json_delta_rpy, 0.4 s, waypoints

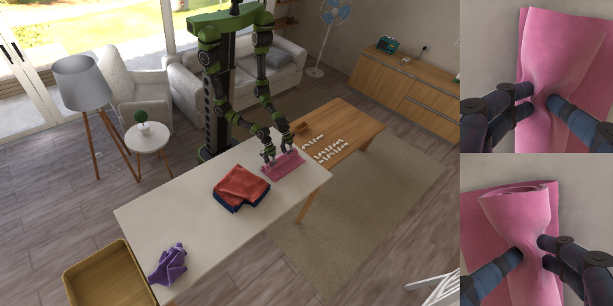R 631 -130 825, 20 0 -98, -98 3 -20, 15, tips 0 -22 146, 12 9 148, -12 11 147. L 627 48 825, 20 0 -98, 98 0 20, 12, tips 0 19 146, 12 -11 147, -12 -9 148. Base. Camera 1259 -1082 2140, -49 45 -75, 63 78 5

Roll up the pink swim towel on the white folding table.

{"right": {"position": {"x": -38.8, "y": 0.2, "z": 3.4}, "rotation": {"roll": 0.4, "pitch": 11.8, "yaw": 0.0}, "grip": 0.00, "thumb": {"thumb_x": 0.0, "thumb_y": 8.2, "thumb_z": -2.2}, "index": {"index_x": 0.0, "index_y": -6.1, "index_z": -2.4}, "middle": {"middle_x": 0.0, "middle_y": -6.1, "middle_z": -2.5}}, "left": {"position": {"x": -37.4, "y": 0.6, "z": 3.5}, "rotation": {"roll": -0.5, "pitch": 11.8, "yaw": 0.1}, "grip": 0.00, "thumb": {"thumb_x": 0.0, "thumb_y": -7.8, "thumb_z": -2.7}, "index": {"index_x": 0.0, "index_y": 5.8, "index_z": -2.1}, "middle": {"middle_x": 0.0, "middle_y": 6.7, "middle_z": -2.9}}}
